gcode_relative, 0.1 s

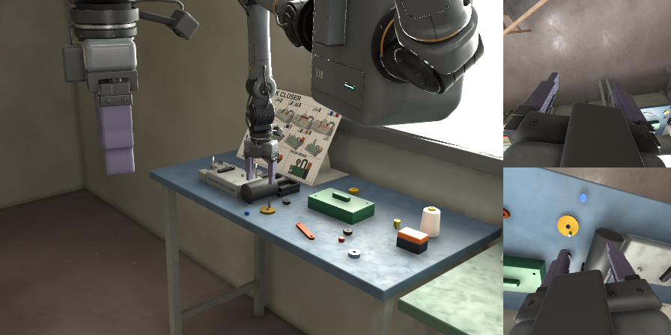R 36 -591 917, 0 0 -100, 71 -71 0, 66. L 541 374 1353, 0 0 -100, 0 -100 0, 94. Base. Camera 587 1011 1550, -29 -90 -33, -95 31 1

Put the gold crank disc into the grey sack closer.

T1 G91 G1 X-1.6 Y11.3 Z-9.6 A-0.2 B0.0 C1.7 S65.8
